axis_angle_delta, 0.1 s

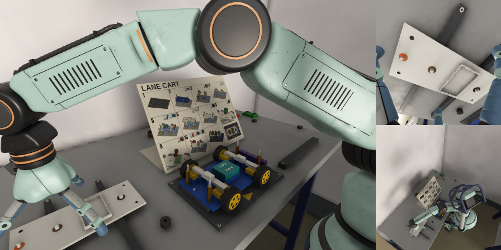R 368 504 33, -1 -6 -100, 1 -100 6, 142, tips 0 -105 130, 92 53 132, -91 53 132. Base. Camera -20 488 360, 71 -60 -37, -64 -77 0

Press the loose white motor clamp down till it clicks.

position: -0.1 0.1 1.6; thumb: 0.0 -0.1 -0.1; index: 0.1 0.0 -0.1; middle: -0.1 0.1 -0.1
